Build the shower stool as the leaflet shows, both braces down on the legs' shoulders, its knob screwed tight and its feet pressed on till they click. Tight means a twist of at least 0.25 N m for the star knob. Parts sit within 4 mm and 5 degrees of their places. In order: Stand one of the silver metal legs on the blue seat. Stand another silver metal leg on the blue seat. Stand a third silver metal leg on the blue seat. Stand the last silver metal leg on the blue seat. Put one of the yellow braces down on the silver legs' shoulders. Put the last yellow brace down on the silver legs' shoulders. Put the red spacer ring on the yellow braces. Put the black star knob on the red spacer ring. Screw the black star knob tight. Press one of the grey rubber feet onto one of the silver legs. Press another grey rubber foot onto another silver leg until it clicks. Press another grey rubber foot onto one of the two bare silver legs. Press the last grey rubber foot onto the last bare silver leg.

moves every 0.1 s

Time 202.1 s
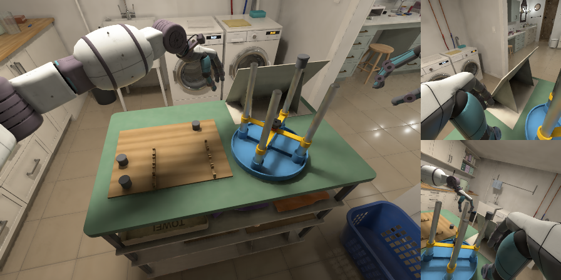C546 R622569359464592514453469583040t522528653i530588654m506588654e663560224 L506593420540591488460505408051t521478653i530407655m505407654e388559324 E506546

L461556489e471524477
L461555489500498499500e473522477
L464551490500498499500
L470543491500498500500
L478533494
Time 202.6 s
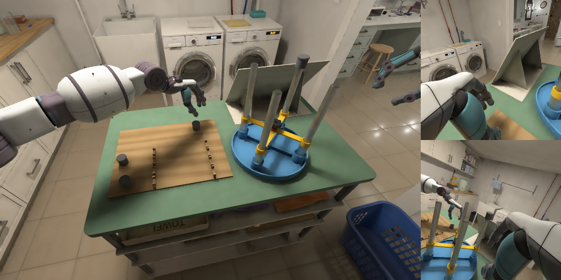C546 R622569359464592514453469583040t522528653i530588654m506588654e663560224 L486623415541591490464505407051t521478653i530407655m505407654e374570313 E506546

L488518497500499500500
hold
hold
hold
L499512500
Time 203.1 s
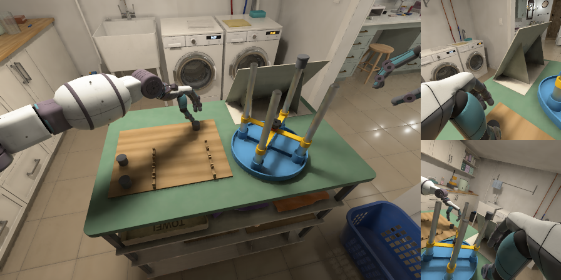C546 R622569359464592514453469583040t522528653i530588654m506588654e663560224 L483627414541591490465505406051t521478653i530407655m505407654e372572311 E506546

L499523500
L499530500e504510499
L500527501e504509500
L500526500e504509500
L500523499
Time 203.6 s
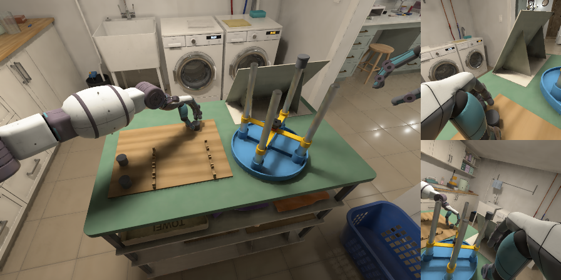C546 R622569359464592514453469583040t522528653i530588654m506588654e663560224 L482640414541591490465505406051t521478653i530407655m505407654e374577311 E506546

L500512500
hold
hold
Lt500498501i500502500m500501501
Lt500494501i500506500m500504501
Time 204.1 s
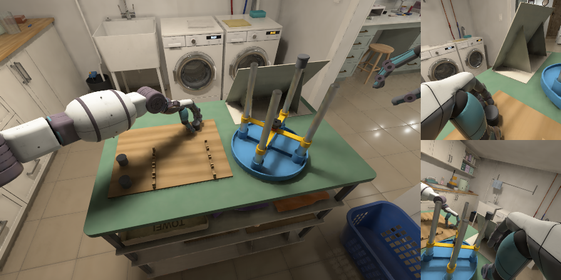C546 R622568359464592514453469583040t522528653i530588654m506588654e663560224 L482643414541591490465505406050t521477653i530407655m505407654e375578311 E506546

Lt500491500i500509500m500508500
Lt500489500i500511500m500510500
Lt500489500m500511500
Lt500496500i500506500m500505500
Lt500502499i500501499m500506499
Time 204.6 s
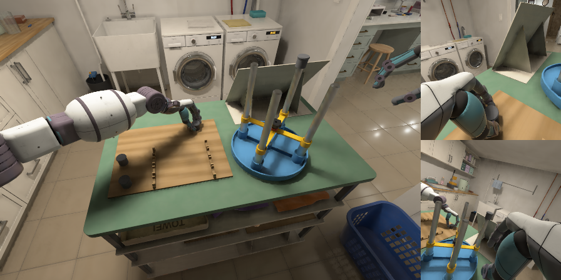C546 R622569359464592514453469583040t522528653i530588654m506588654e663560224 L482643414541591490465505406029t521467654i530418655m505419655e375578311 E506546

L500497500t501490497i500508498m501503499
L500492500t502479494i500513496m501505498
L500482500t502474493i499515496m501505498
L500477500t502480495i499512497m500504498
L500476500m500505498
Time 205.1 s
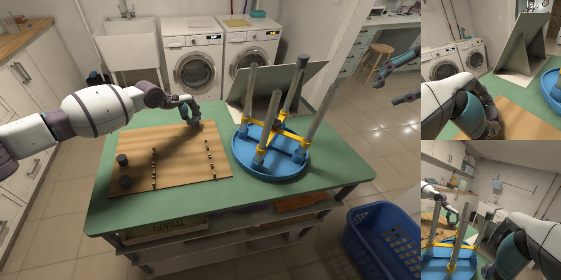C546 R622568359464592514453469583040t522528653i530588654m506588654e663560224 L482637414541591490465506406026t521465653i530419655m506420655e373576310 E506546

L500481500i500513496
L500489500
hold
Lt502480494i499514496
Lt502479494
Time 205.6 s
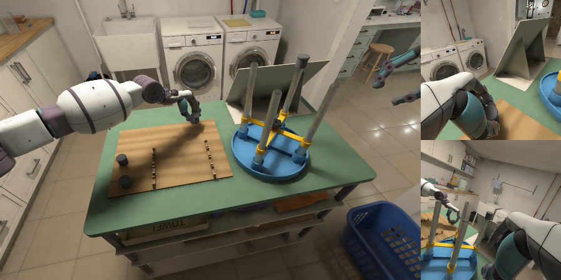C546 R622569359464592514453469583040t522528653i530588654m506588654e663560224 L482632414541591490465505406026t521465653i530419655m506420654e373574311 E506546

L501497500m500506498
L503486498t503478494i499515496
L507473494500501500500e497486503
L518460486500502500500t503477493m501507497e496481504
L528454477500503501500i500516495e498481505
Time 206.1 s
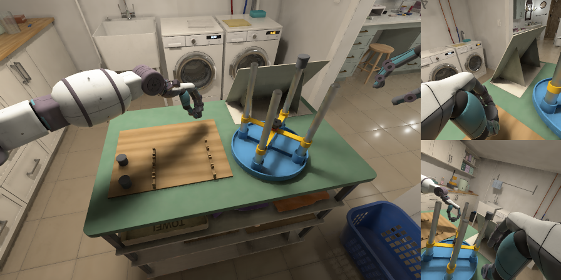C546 R622568359464592514453469583040t522528653i530588654m506588654e663560224 L487620410541591489464506407025t522465653i530419655m505420654e372569311 E506546

L534451471500503501500t503476493i500517495e501482506
L536448471500503500500t502474492i499518494m501508497e504481508
L537448470500503500500e507481510
L537449470500504501500e509481512
L536448470500504501500e512479513
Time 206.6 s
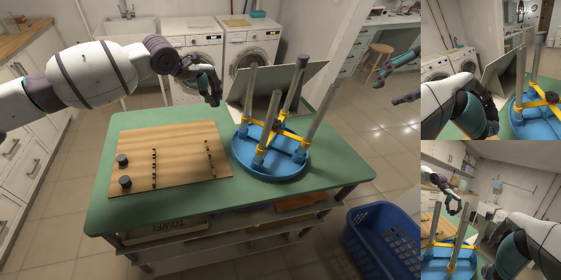C546 R622569359464592514453469583040t522528653i530588654m506588654e663560224 L505594394539591488459506409025t521465653i530419655m506420654e374560316 E506546

L537448470499504500500e515479514
L538447470500504500500e517478515
L539449470500505500500e521477517
L542452472500506501500e526477519
L546454474500508501500e533477521
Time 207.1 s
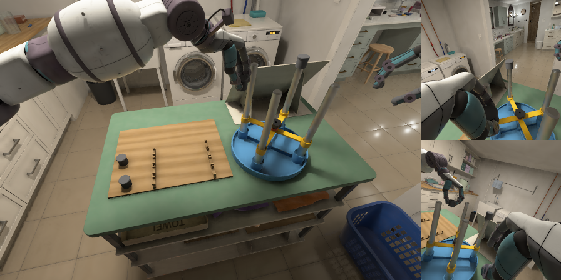C546 R622568359464592514453469583040t522528653i530588654m506588654e663560224 L525569379537592485451506413025t521465653i530419655m506420654e384549324 E506546

L552460476501511502500e540479522
L557465479501514502500e548480523
L562473483501518502500e556483523
L566480486501520502500e563487522
L569485489502522502500e568490519
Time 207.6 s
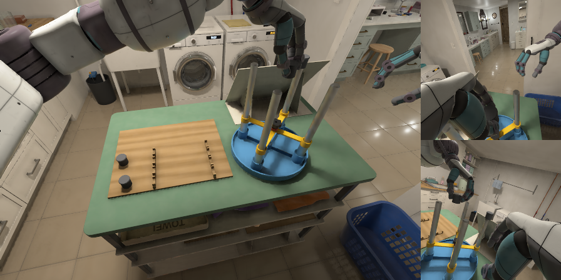C546 R622569359464592514453469583040t522528653i530588654m506588654e663560224 L555554368528593478428505431025t521465653i530419655m506420654e410539335 E506546

L569489491502523502500e572492515
L566492492502522502500
L560495492503520502500
L543505494502514501500
L525513497501508501500
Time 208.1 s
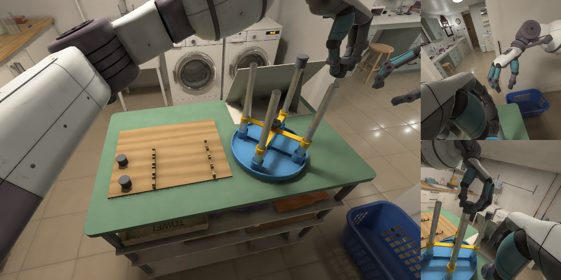C546 R622569359464592514453469583040t522528653i530588654m506588654e662560224 L583553364515595473409503459025t521465653i530419655m506420654e444537339 E506546

L509512500501503500500
hold
hold
L499500500
L500501500
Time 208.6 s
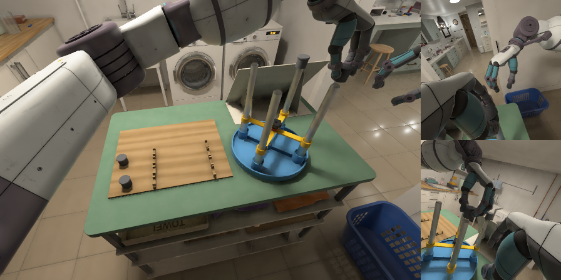C546 R622569359464592514453469583040t522528653i530588654m506588654e663560224 L585555363515595474408504461025t521465653i530419655m506420654e447539339 E506546

L499505500499500500500
L498509499
L498513499499500501500
L499514499e497504500
L500515499499500500500
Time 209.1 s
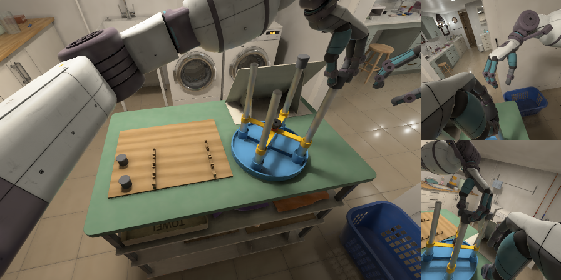C546 R622569359464592514453469583040t522528653i530588654m506588654e663560224 L584560363514595473408502461025t521465653i530419655m506420654e446541339 E506546

L500514500
L500513500
L500511500
L499510500
L499508500t503474492
